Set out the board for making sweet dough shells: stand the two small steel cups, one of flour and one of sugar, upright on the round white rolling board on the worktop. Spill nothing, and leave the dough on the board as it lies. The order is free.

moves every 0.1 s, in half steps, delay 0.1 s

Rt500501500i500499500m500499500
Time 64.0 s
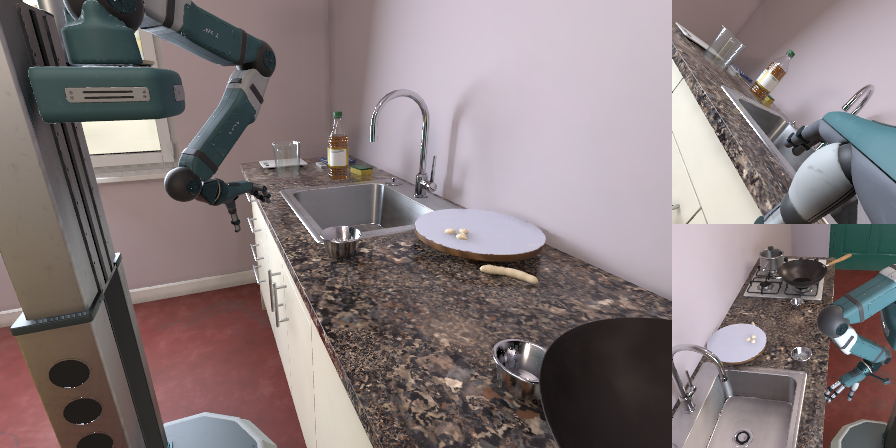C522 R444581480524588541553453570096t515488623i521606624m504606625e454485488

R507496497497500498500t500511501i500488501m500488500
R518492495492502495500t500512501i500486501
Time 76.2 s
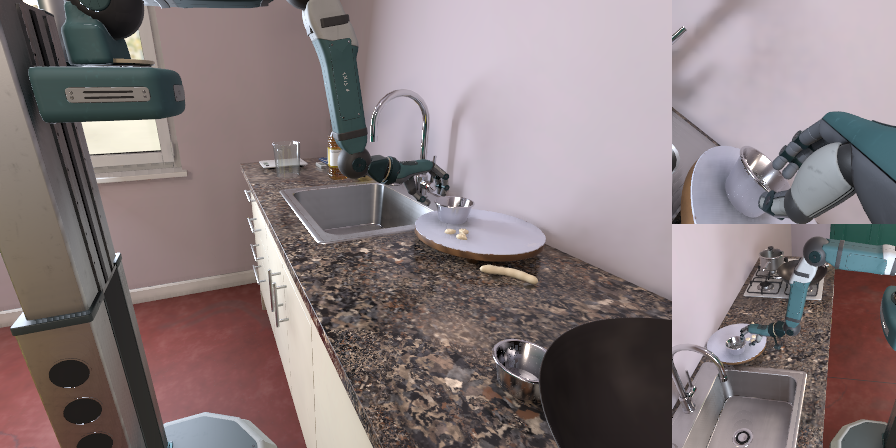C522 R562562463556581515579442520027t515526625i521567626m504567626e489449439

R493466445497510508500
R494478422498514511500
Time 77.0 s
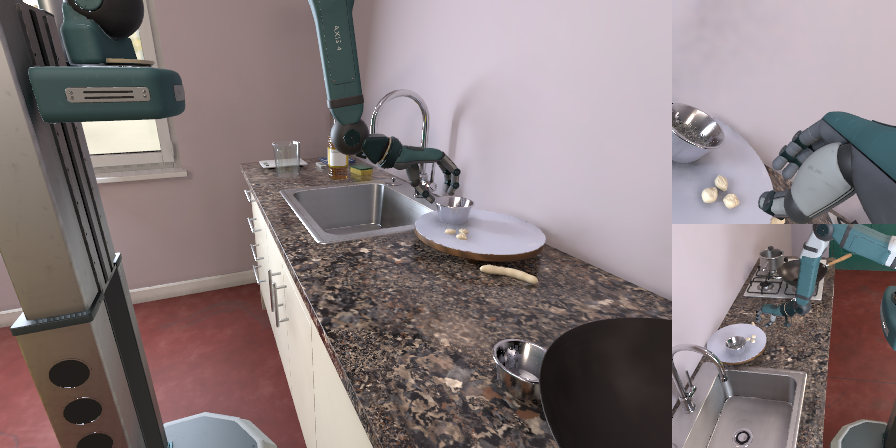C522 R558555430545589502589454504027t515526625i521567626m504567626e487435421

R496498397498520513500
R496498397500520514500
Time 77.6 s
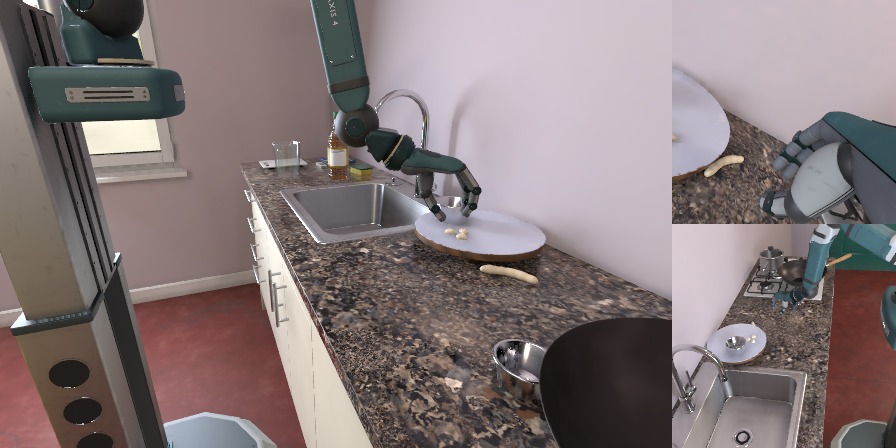C522 R556555401533594496593467486027t515526625i521567626m504567626e484431408

R494496396501518513500
R492498395501518513500
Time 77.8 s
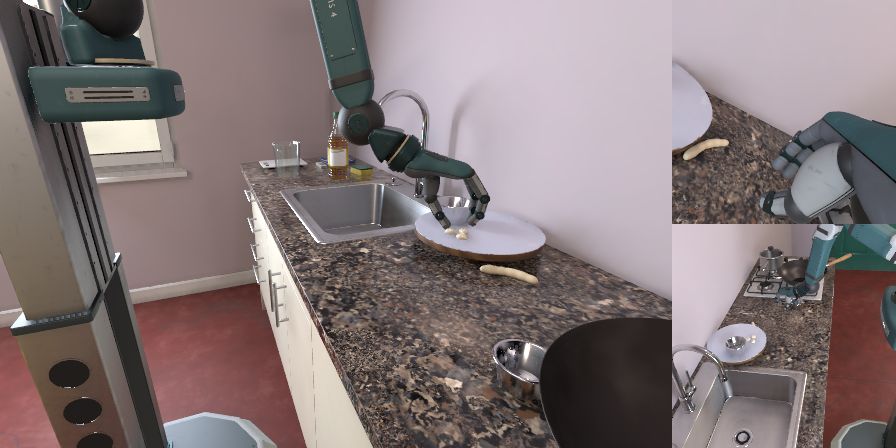C522 R556555391528596494593471479027t515526625i521567626m504567626e483430402

R493498393503518514500
R493498393504520512500
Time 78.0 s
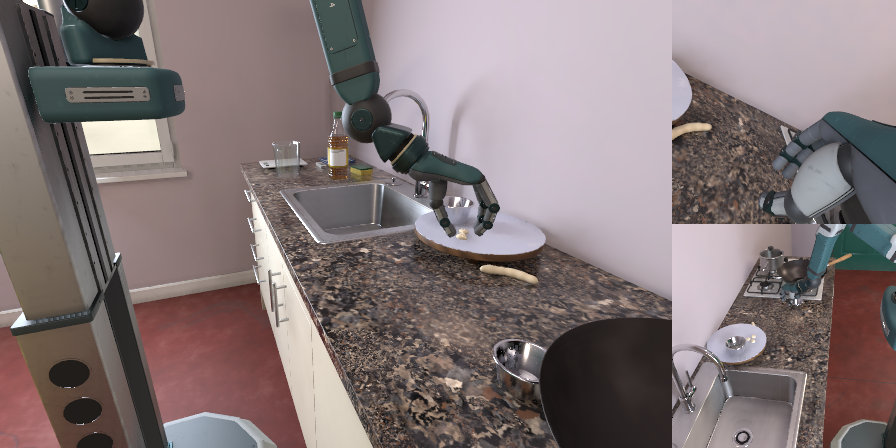C522 R555554380524597493593475473027t515526625i521567626m504567626e482429397

R492498395504518512500
R491498396504518512500
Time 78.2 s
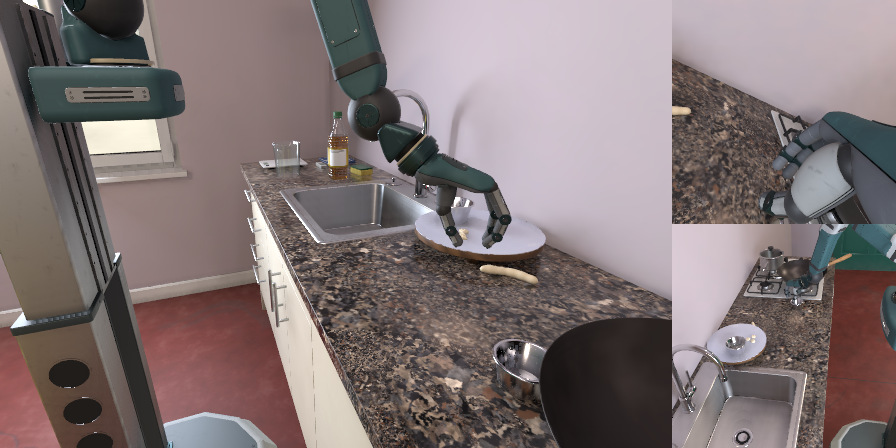C522 R554554370519598494592480466027t515526625i521567626m504567626e480429392

R494498400504516512500
R494498410503514509500
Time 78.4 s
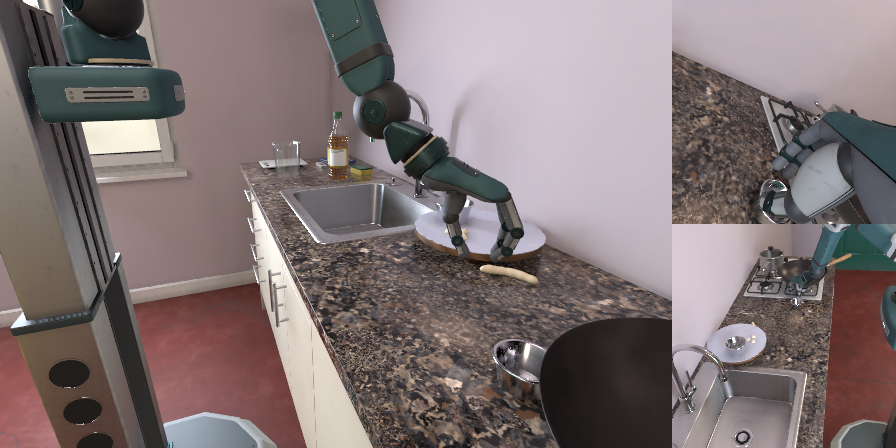C522 R553554359514599494590485460027t515526625i521567626m504567626e478430388

R494498432503510507500
R495498456502508504500
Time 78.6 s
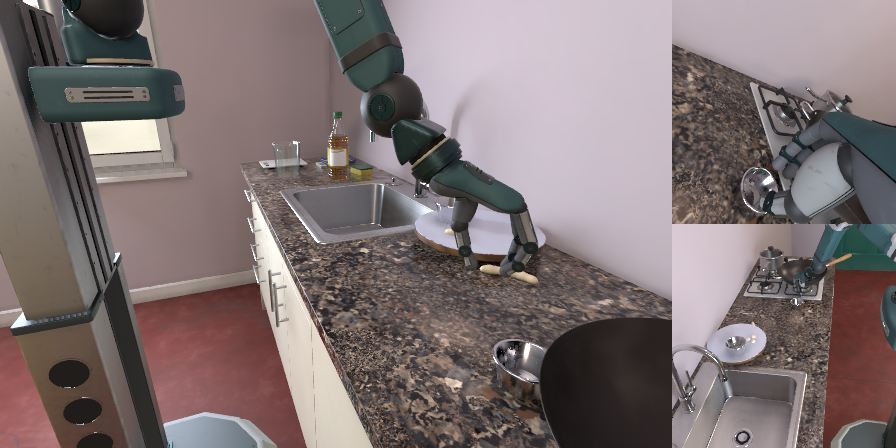C522 R552554348509599495588490454027t515526625i521567626m504567626e477432382

R497498479
hold
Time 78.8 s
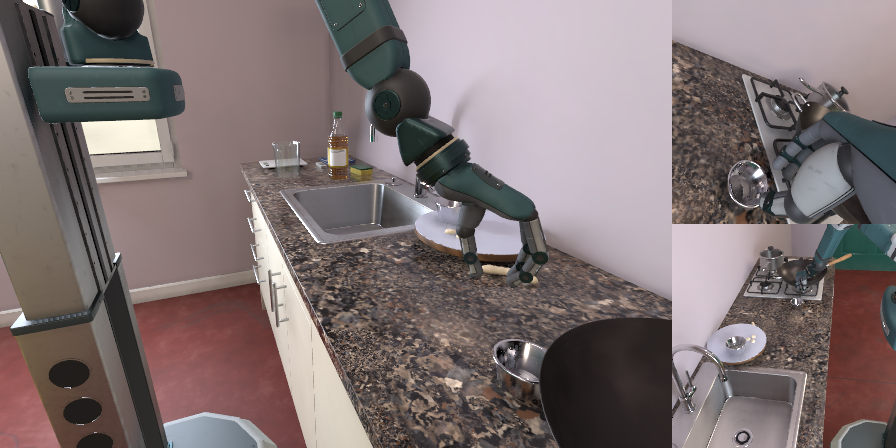C522 R552554345508600496587491452027t515526625i521567626m504567626e476432381

hold
hold
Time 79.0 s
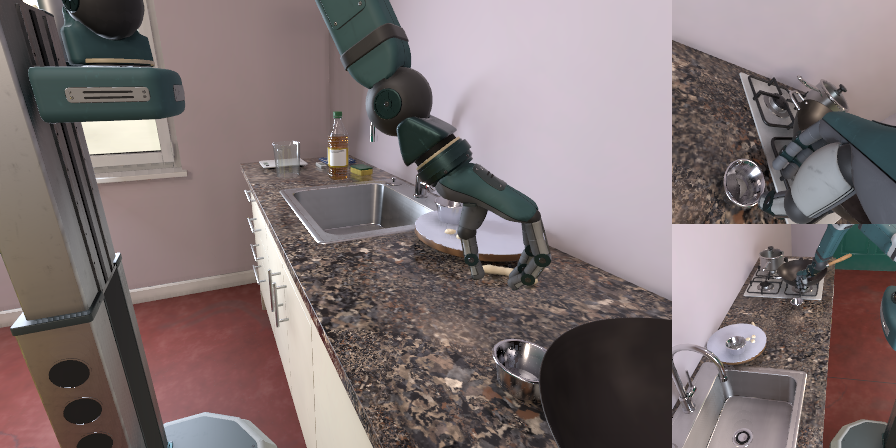C522 R552554344508600496587491452027t515526625i521567626m504567626e476432381

R500510500498500496500
R500520500497500493500
R499538502493500488500
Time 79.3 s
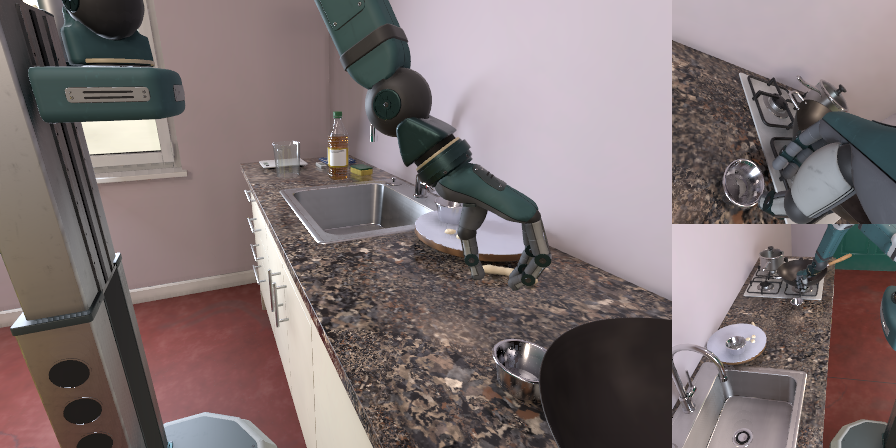C522 R552555344509599495587489452027t515526625i521567626m504567626e477434381

R500548500489500483500
R499560502489500481500
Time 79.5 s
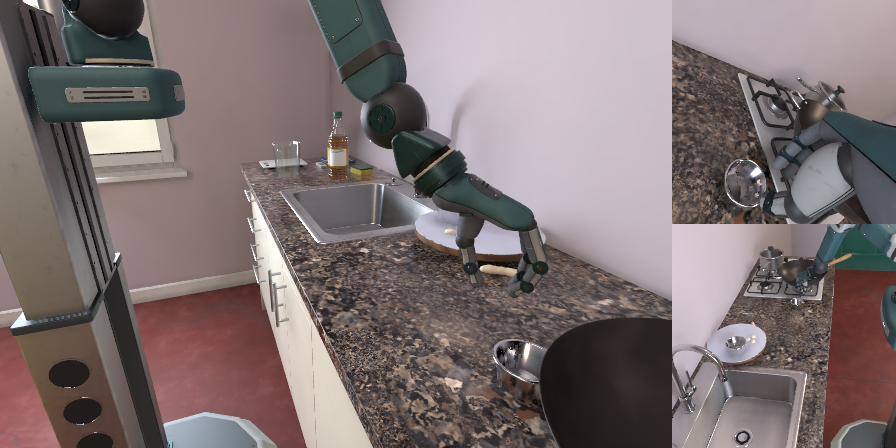C522 R552558344512599493587486452027t515526625i521567626m504567626e477435381

R502564501488500478500
R503572502488500478500
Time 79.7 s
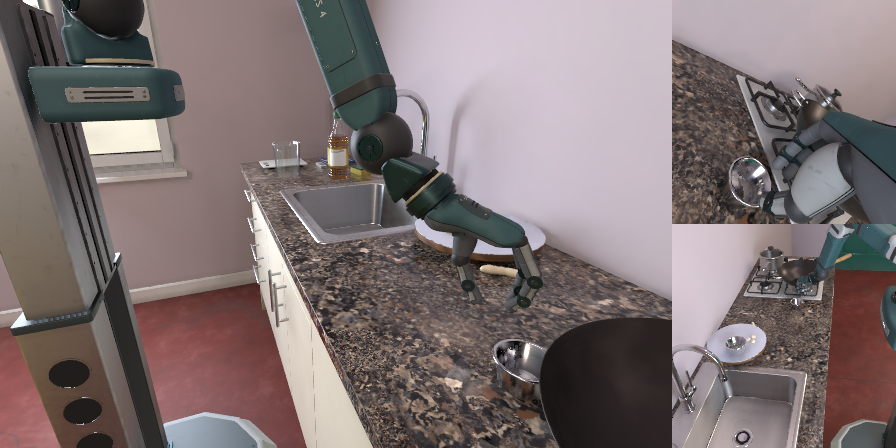C522 R552565344521597489585476453027t515526625i521567626m504567626e480445379

R506574499489500481500
R509568497493500486500
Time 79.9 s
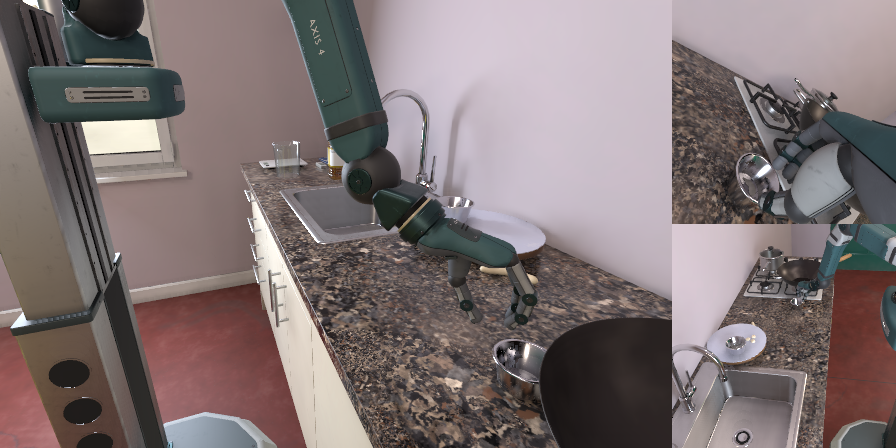C522 R553573344528595485583468455027t515526625i521567626m504567626e482454378

R513558494495500492500
R513544494498500496500
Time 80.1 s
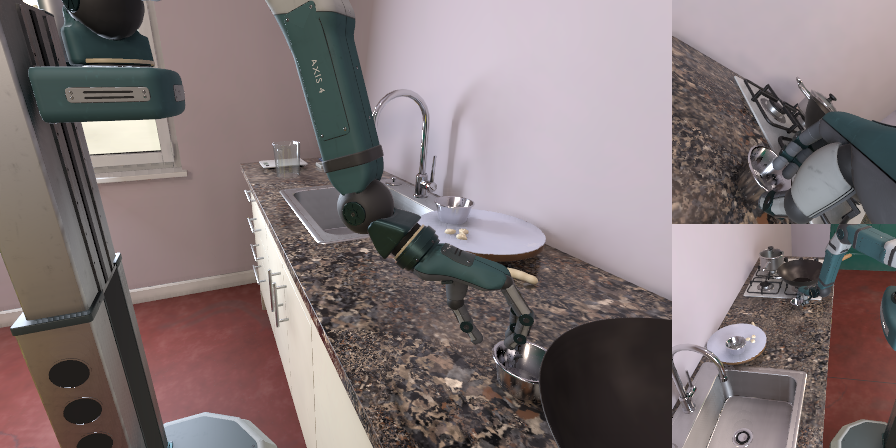C522 R554580343532593483582464455027t515526625i521567626m504567626e482461378

R509532494
R505516496
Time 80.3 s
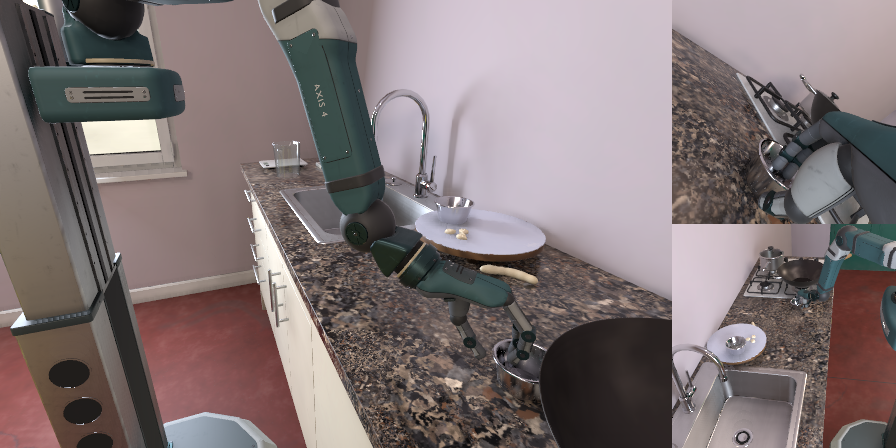C522 R556583343533593482582463456027t515526625i521567626m504567626e483464378

hold
hold
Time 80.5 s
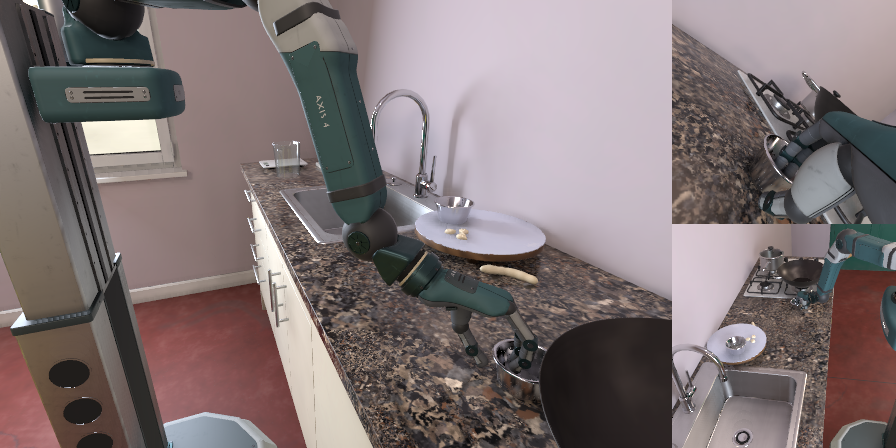C522 R556585342533593482582463456027t515526625i521567626m504567626e483466378

hold
R500500500t500507500i500494500m500494500
hold
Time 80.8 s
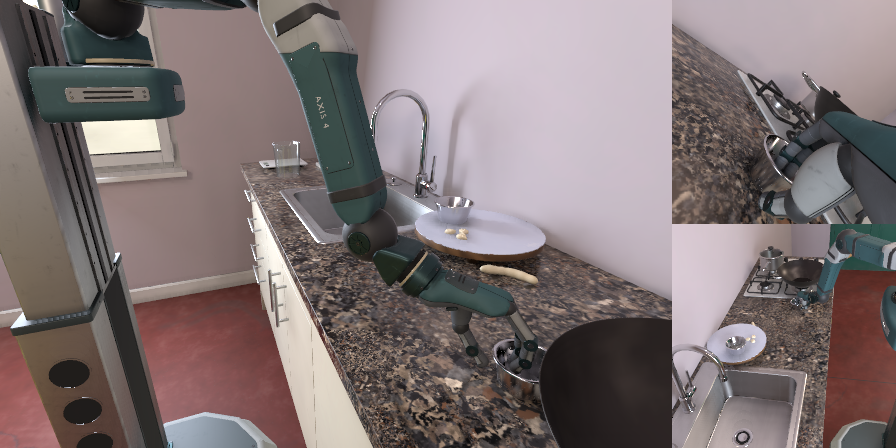C522 R556585342533593482581463456027t515526625i521567626m504567626e483466378

Rt500506500i500494500m500494500
Rt500506500i500494500m500494500
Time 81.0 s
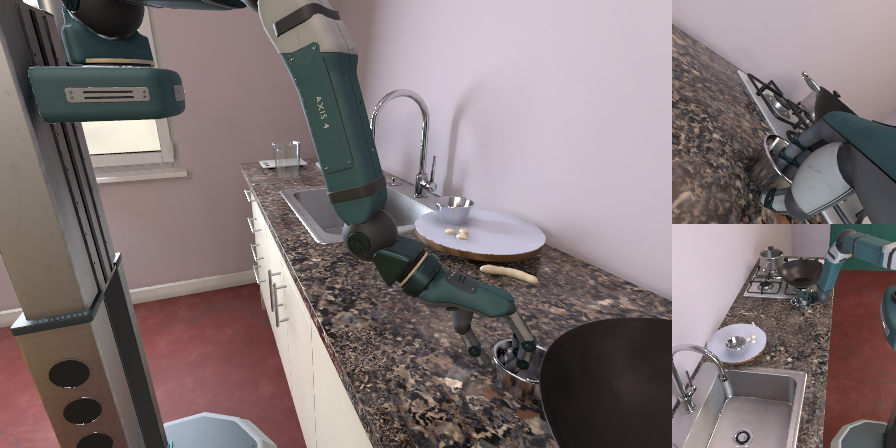C522 R556585342533593482581463456016t516531625i521562626m504562626e483467378

Rt500506500i500494500m500494500
Rt500506500i500494500m500494500
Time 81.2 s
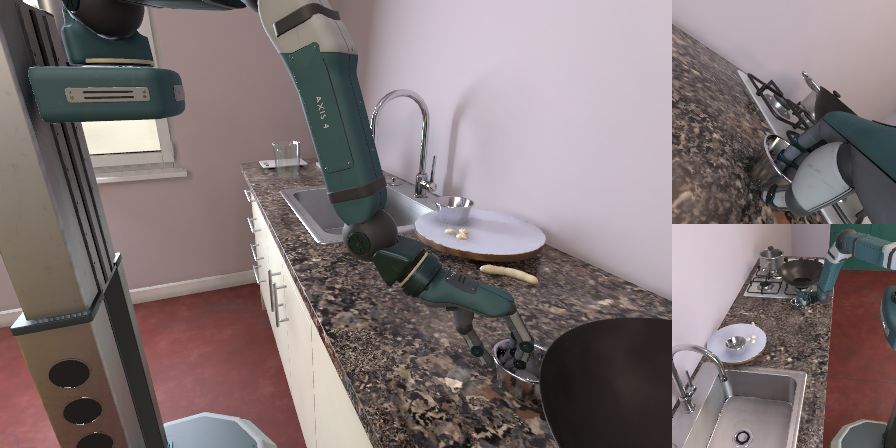C522 R556585342533593482581463456011t516533625i521560626m504560626e483467378

Rt499506499i500493499m500494499
Rm500497499
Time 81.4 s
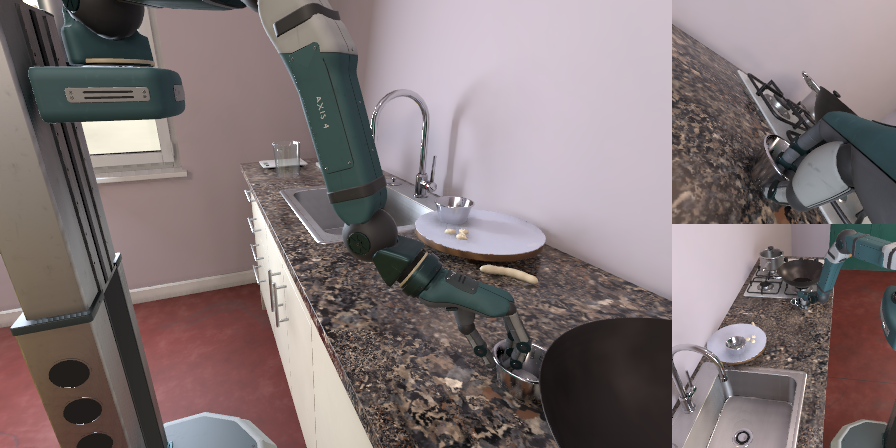C522 R556585342533593482581463456004t516537625i521556626m504556626e483466378

Rt500505498i500497499m500499499
Rt501509497i499496498m500498499
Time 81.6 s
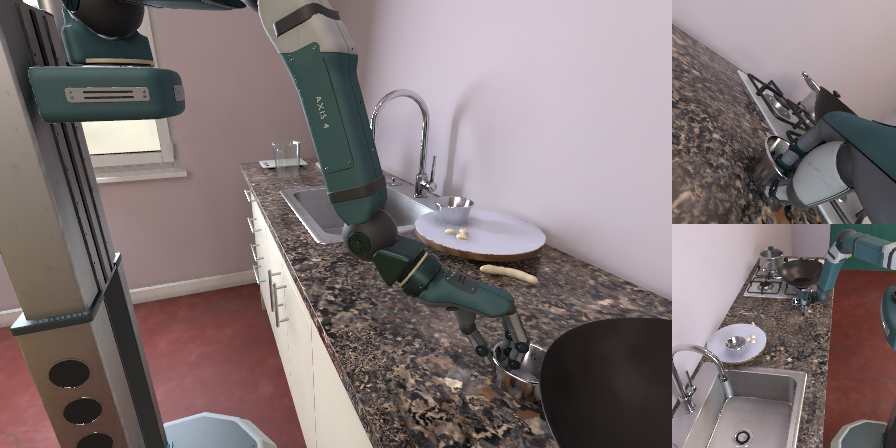C522 R556585342533593482581463456001t515538625i521554626m504554626e483466378

Rt501511496i499495497m500497498
Ri499494498m500496498
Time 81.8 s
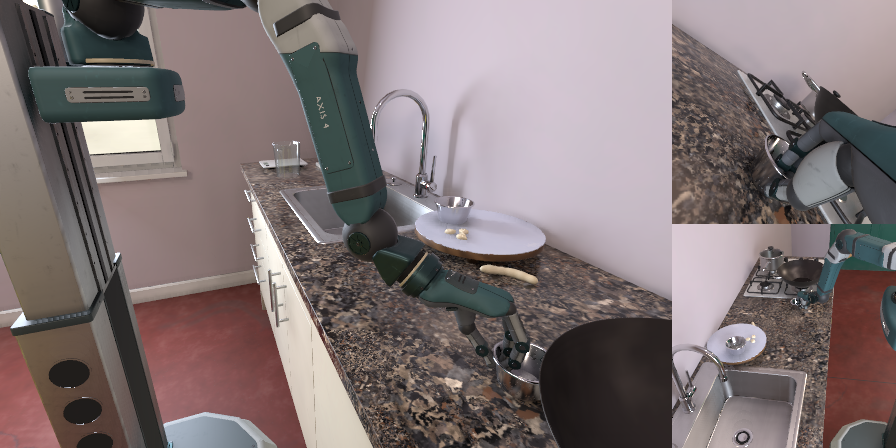C522 R556585342533593482581463456000t515539624i521554625m504555626e483467378

R500490500
R500474500t501510497i500493498
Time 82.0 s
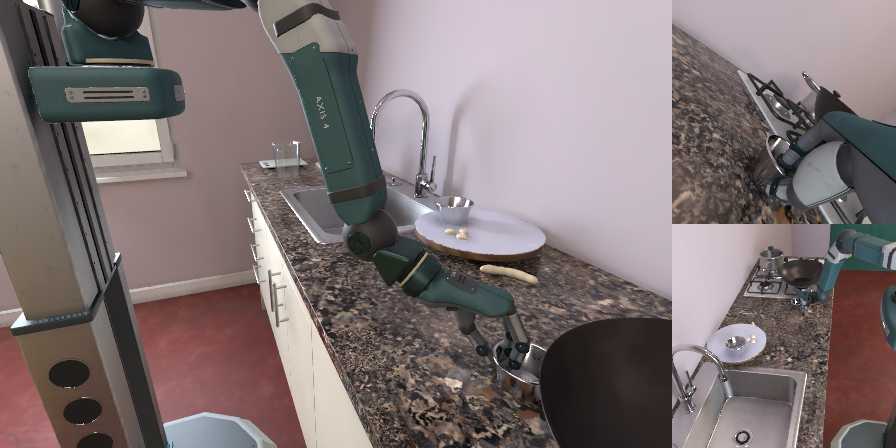C522 R556585342533593482581463456000t515540624i521554625m504555625e483467378

R500448500
R500424500i500493497m500495498
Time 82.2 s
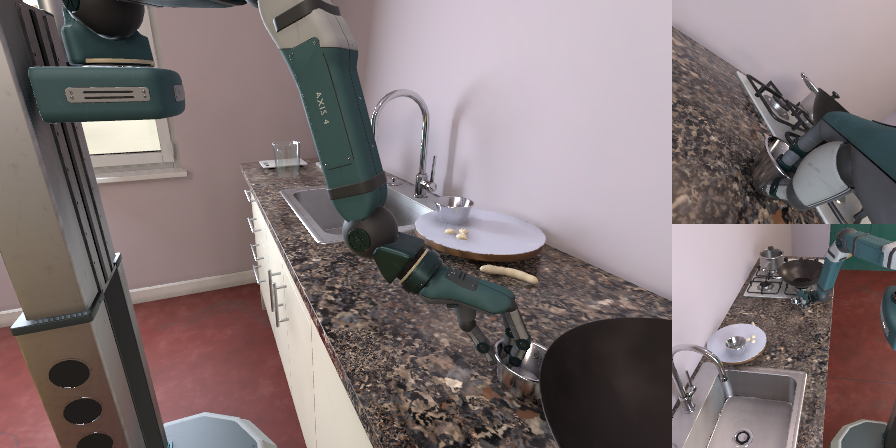C522 R556582342533593482581463456000t515539624i521554626m504555625e482461378

R500418500
R500436500t501511496
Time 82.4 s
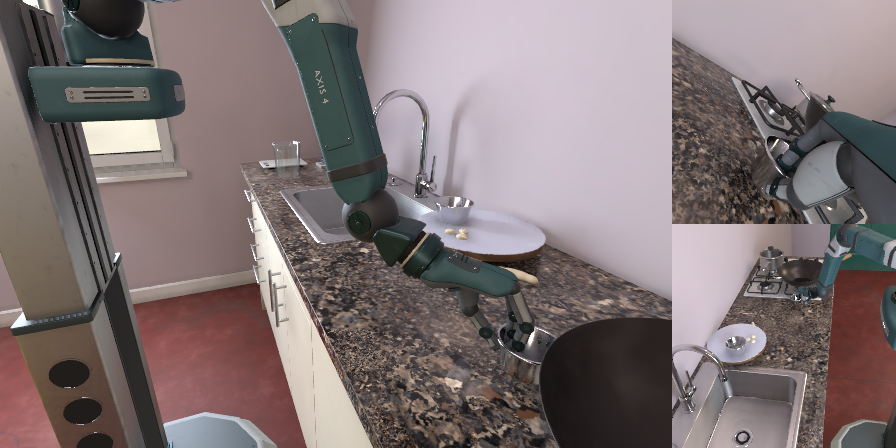C522 R556573342533593482581462456000t515539624i521553625m504554625e482453378

R500460500
hold
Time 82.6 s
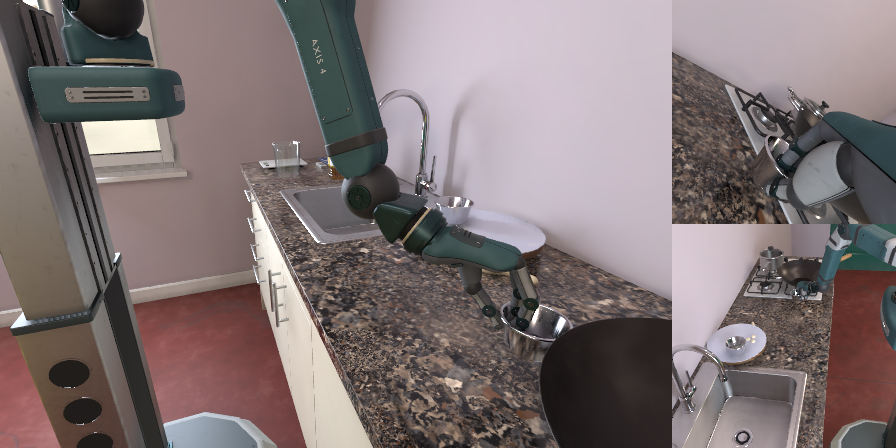C522 R556567342533593482581462456000t515539624i521554625m504554625e481449379

R500496500
hold
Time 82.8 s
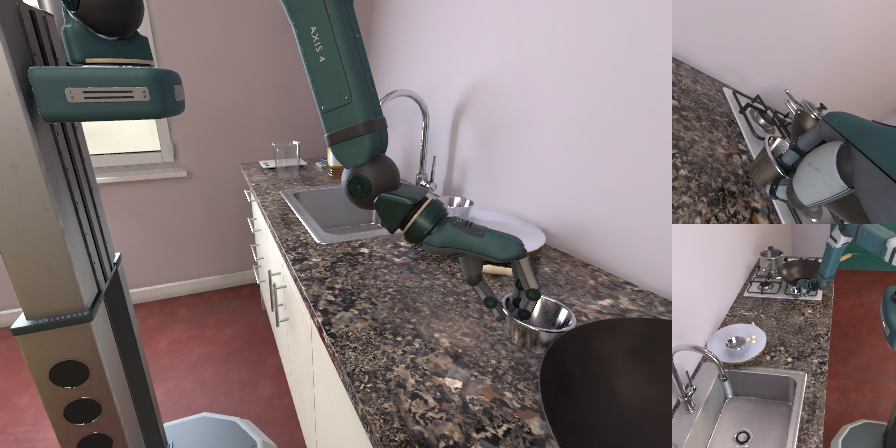C522 R556566342533593482581463456000t516539624i521554625m504554625e481448379

hold
hold
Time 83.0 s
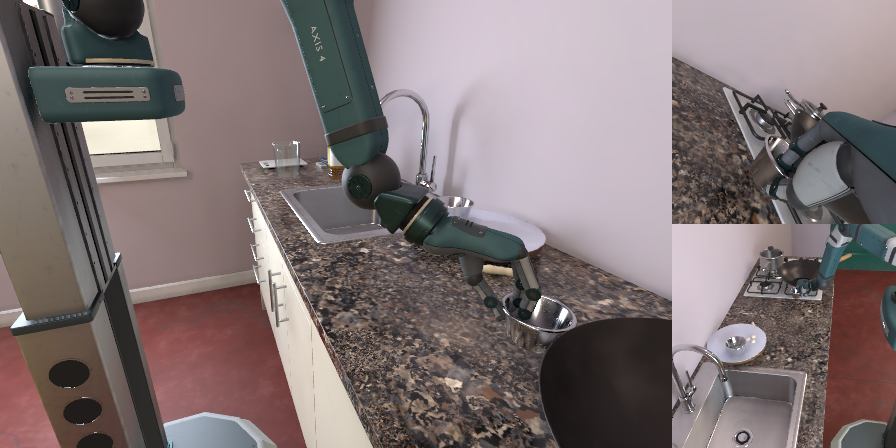C522 R556566342533593482581463456000t516539624i521554625m504554625e481448379

hold
hold
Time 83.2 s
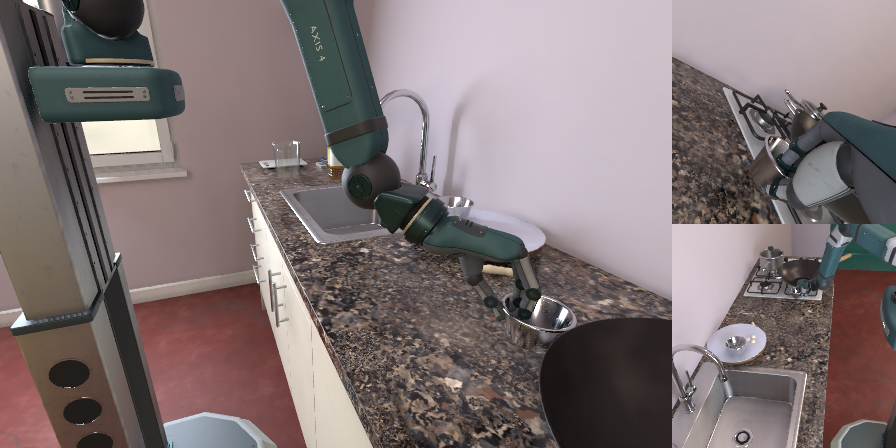C522 R556566342533593482581463456000t516539624i521554625m504554625e481448379

R501500503
R506500516500498500500
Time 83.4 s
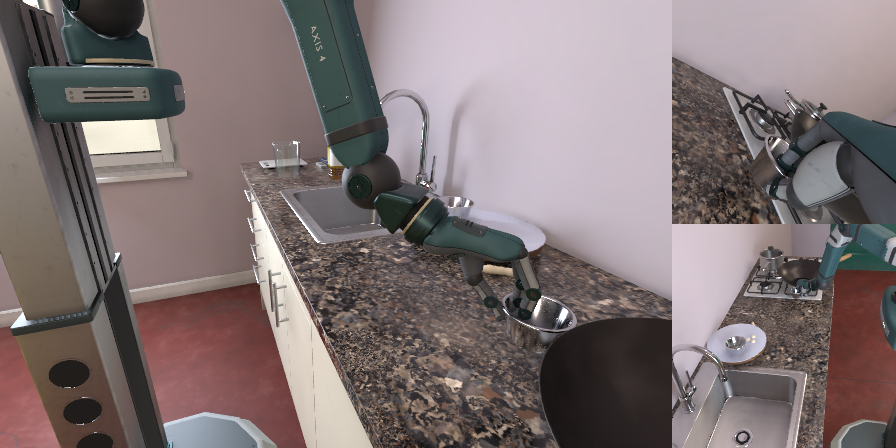C522 R556566342533593482581463456000t516539624i521554625m504554625e481448379

R513500535500494500500
R523498560500488500500
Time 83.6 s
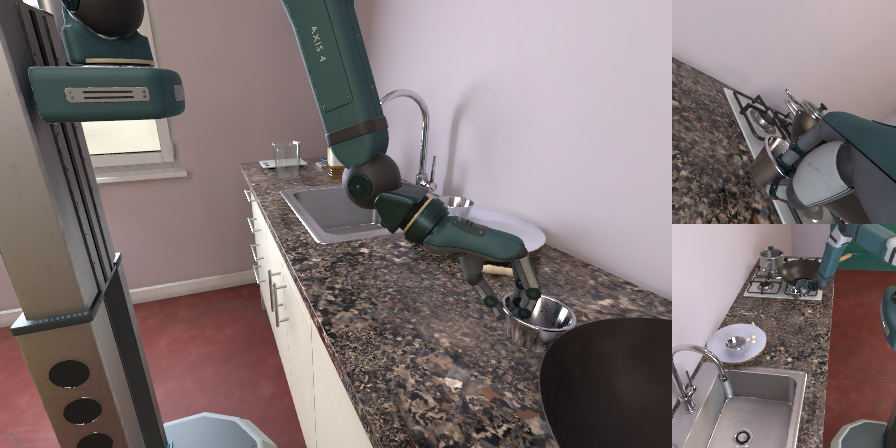C522 R557567344533593483582463457000t516539624i521554625m504554625e482448380

R532498583500484500500
R536500598500482500500
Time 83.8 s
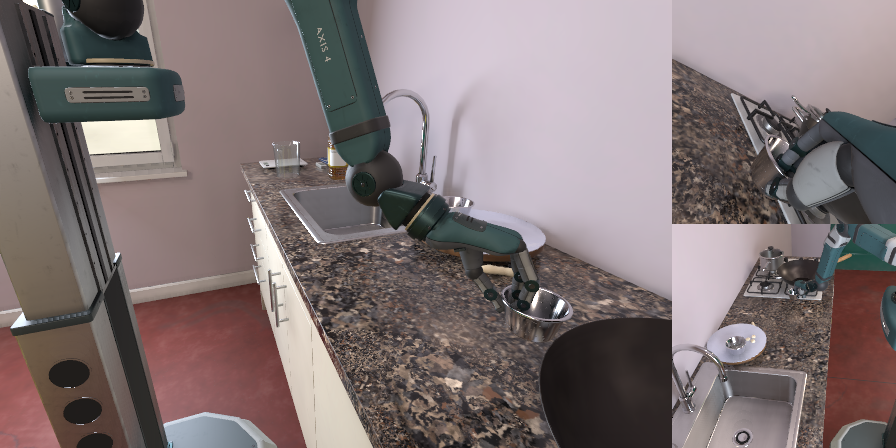C522 R560566351534593484584463460000t516539624i521554625m504554625e484448384

R538500606500480500500
R539500609500480500500
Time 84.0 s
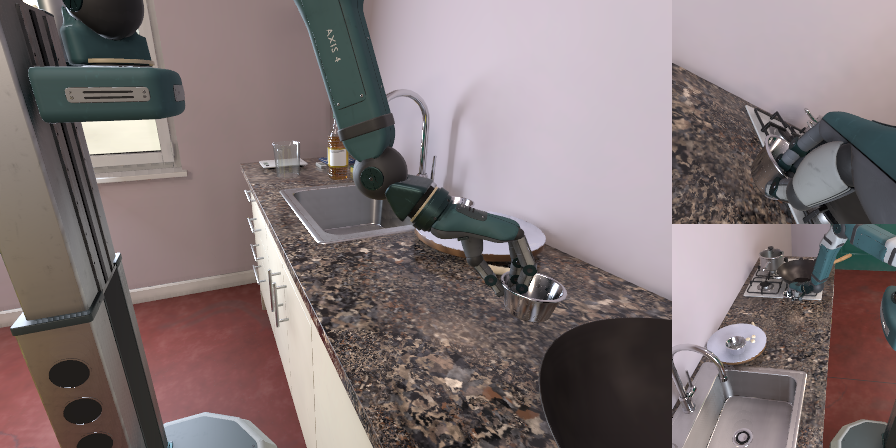C522 R564566361535593486586463466000t516539624i521554625m504554625e486448390

R540500607501480498500
R539500609501480498500
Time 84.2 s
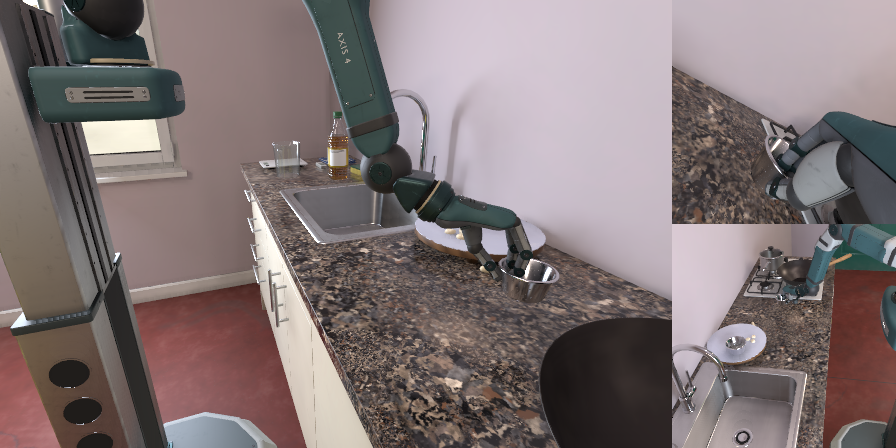C522 R568566372535593488589463472000t516539624i521554625m504554625e488448395

R539498609500480500500
R539498609500480500500
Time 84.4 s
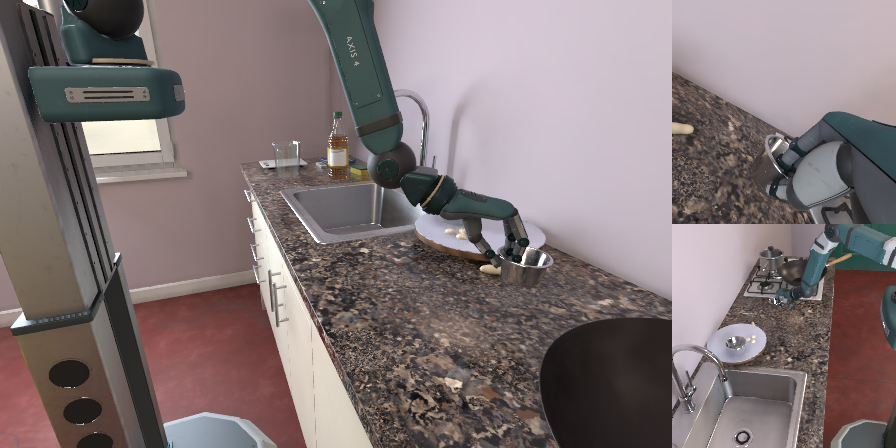C522 R571566380536593490590462477000t516539624i521554625m504554625e488449398

R540500610500482500500
R542500608501482498500
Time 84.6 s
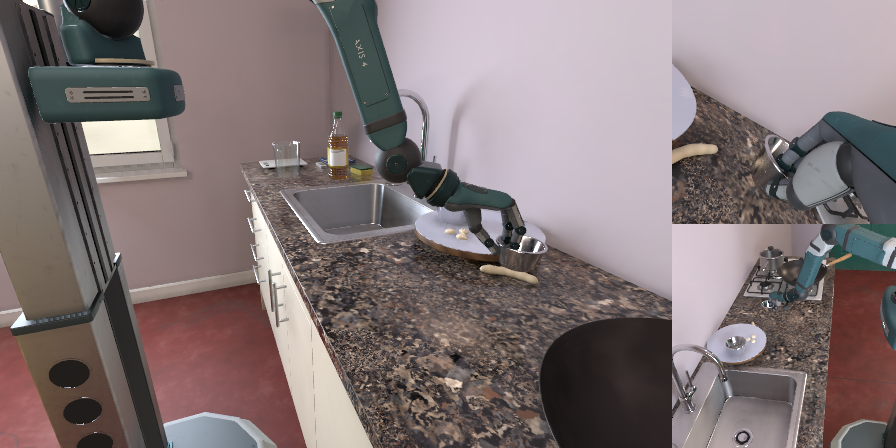C522 R575566391537593493591463483000t516539624i521554625m504554625e490449403

R540500607501482498500
R537500608500482500500
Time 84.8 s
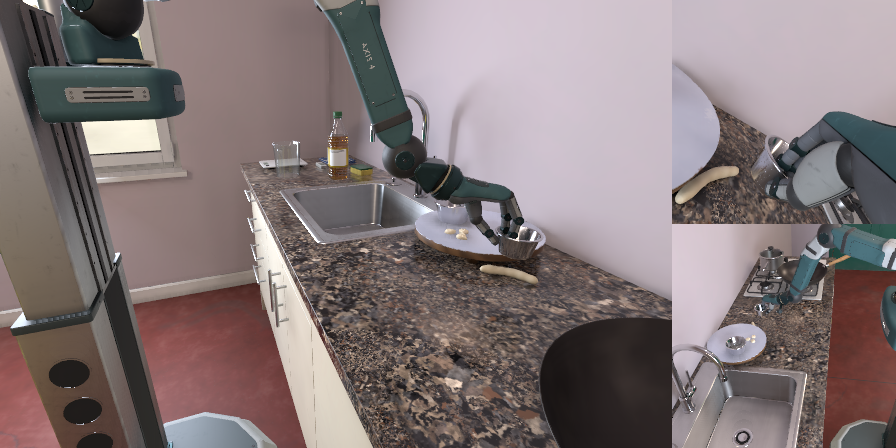C522 R579566402537593495592462489000t516539624i521554625m504554625e491451409

R539500609500482500500
R536504602500484500500
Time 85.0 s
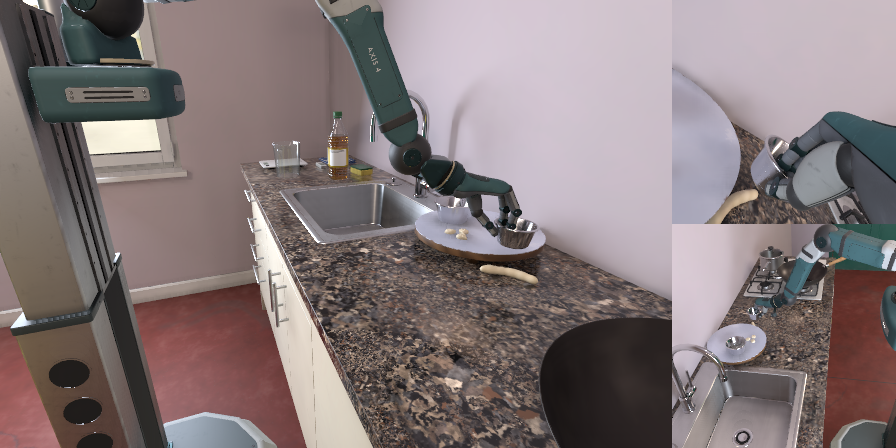C522 R583566413538593498593462495000t516539624i521554625m504554625e492453414

R532510590500486500500
R522526565500490500500
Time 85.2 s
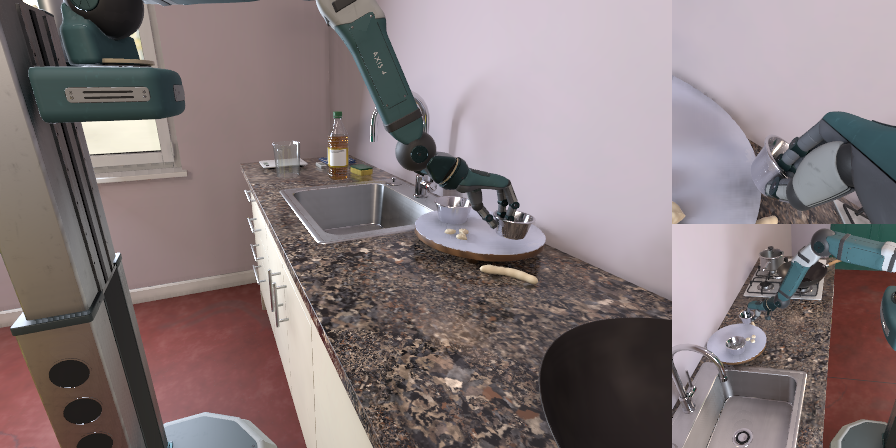C522 R588567426537593500593463502000t516539624i521554625m504554625e492457421

R513538539
R503538517501498498500
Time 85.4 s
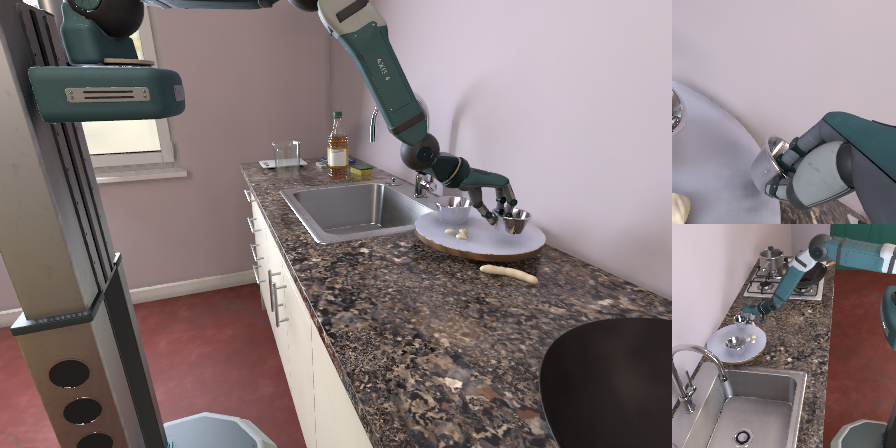C522 R590569431537593501593463505000t516539624i521554625m504554625e493459423

R501528506501500498500
R499516502
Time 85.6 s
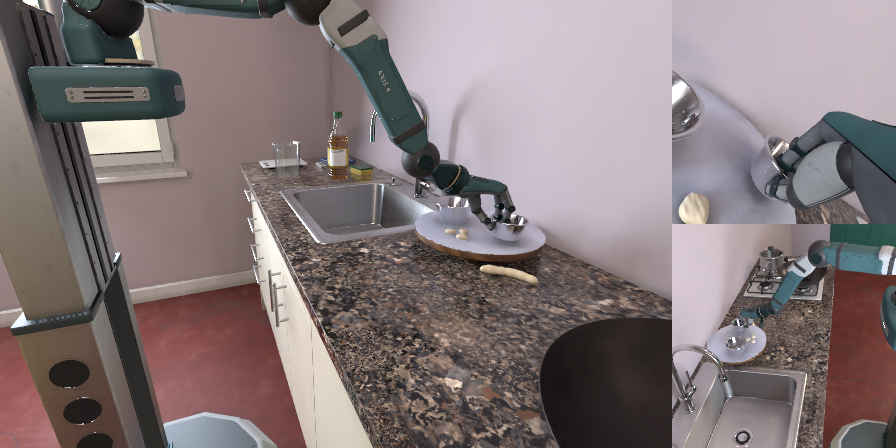C522 R591573433537593502593463506000t516539624i521554625m504554625e493464424

hold
hold
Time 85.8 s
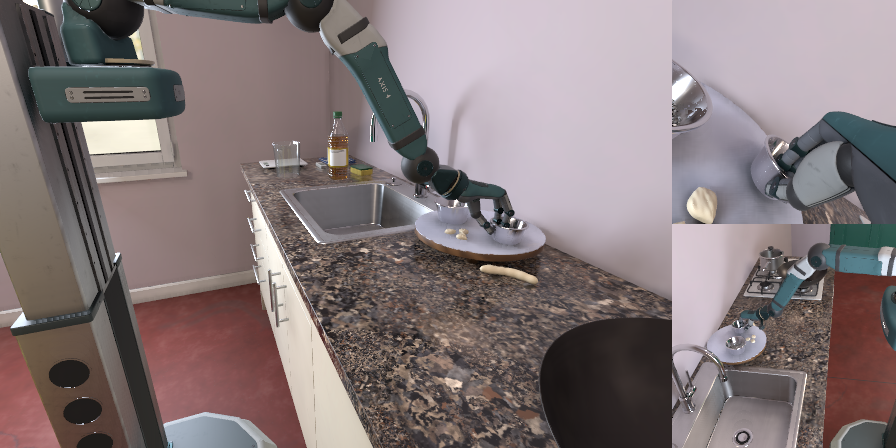C522 R591575433537593502593463505000t516539624i521554625m504554625e493466424

hold
hold
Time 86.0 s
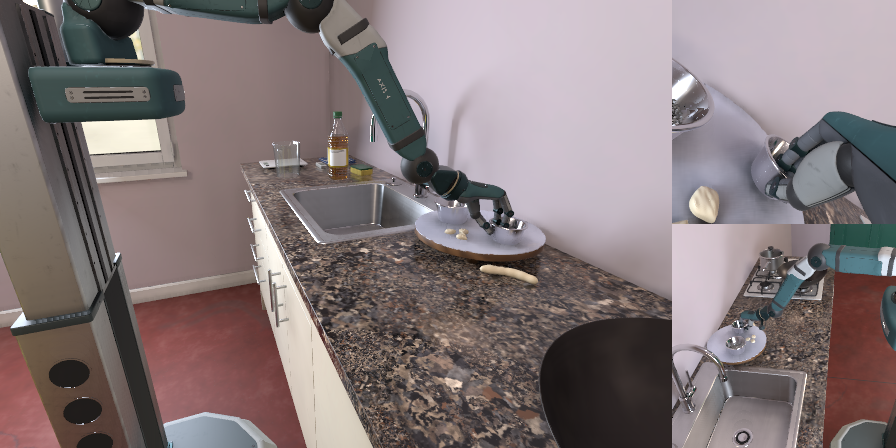C522 R591575433538593502592462505000t516539624i521554625m504554625e493466424

hold
Rt500509497i499494498
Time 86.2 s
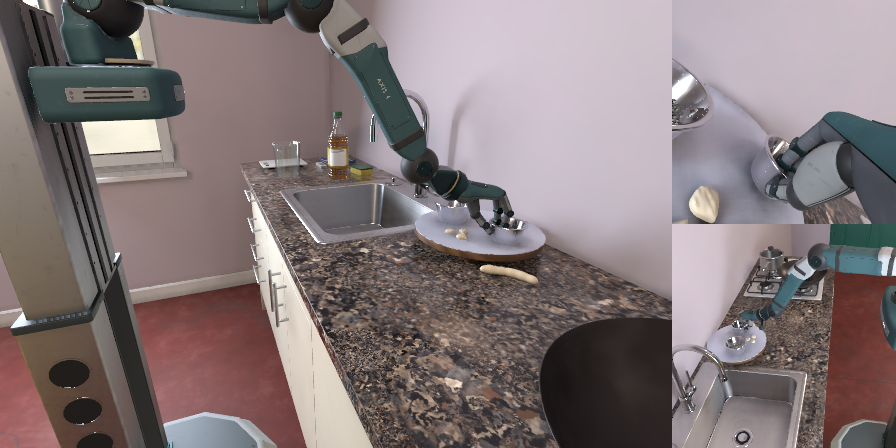C522 R591575433538593502592462505000t516539624i521554625m504554625e493466424

Rt500504499i500497499m500498499
Rt500499500i500501500m500501500
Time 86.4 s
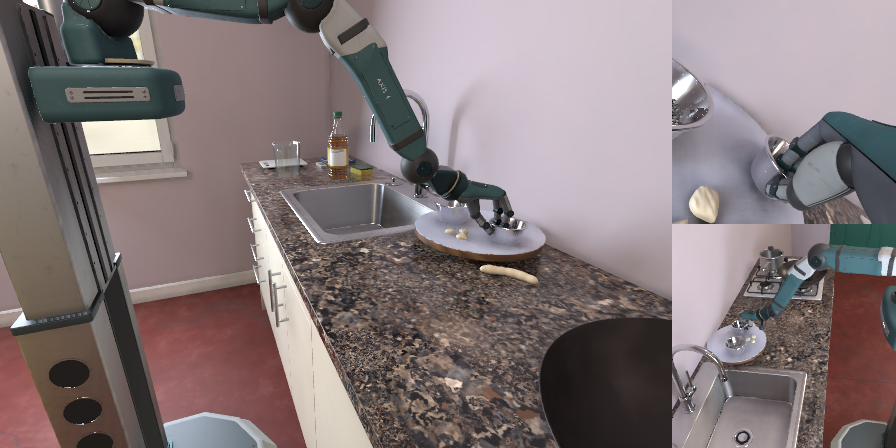C522 R591575433538593502592462505000t515539624i521554625m504554625e493466424

Rt500498500i500503500m500503500
Rt500496500i500504500m500505500
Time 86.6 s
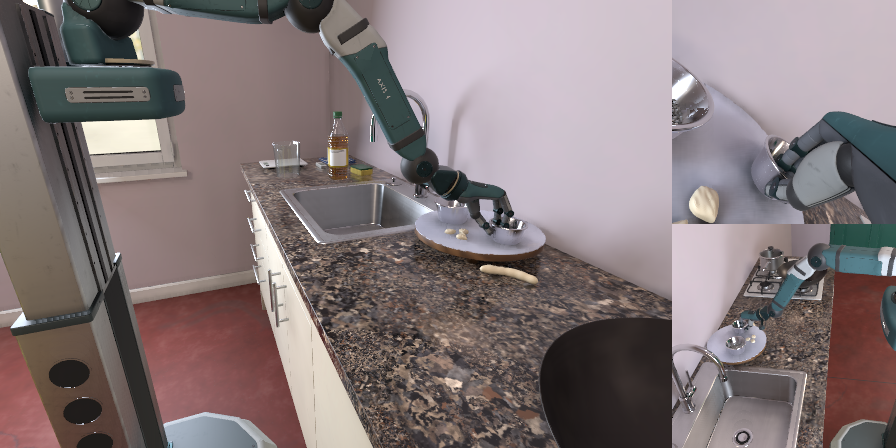C522 R591575433538593502592462505001t515538625i521554625m504555626e493466424

Rt500487500i500513500m500513500
Rt500478500i500520500m500515500
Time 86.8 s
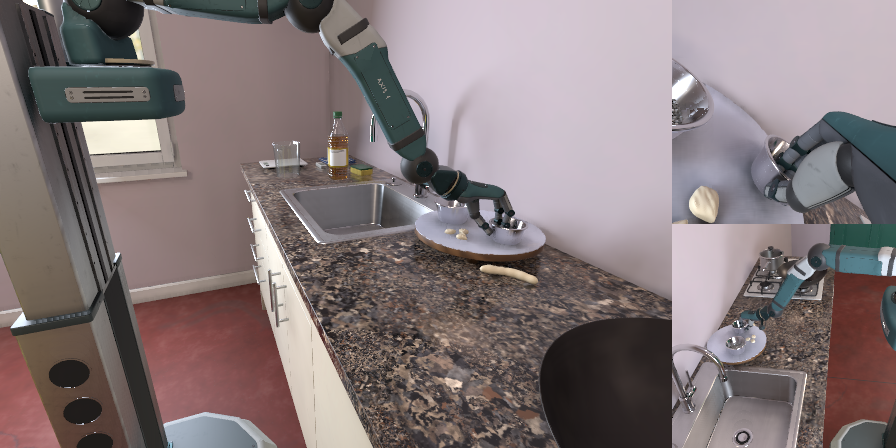C522 R591575433538593502592462505007t515536625i521558625m504559625e493466424

Rt500482500i500518500m500515500
Rm500511500
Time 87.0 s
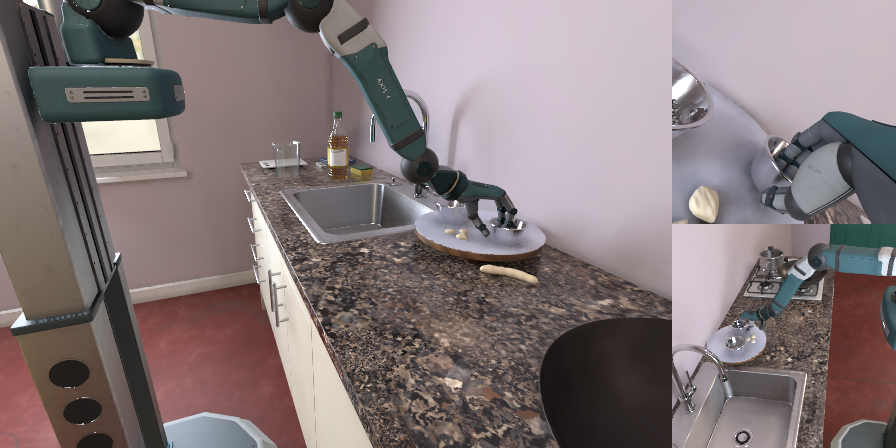C522 R591575433538593502592462505026t515526625i521567625m504567625e493466424

Rt500497500
hold
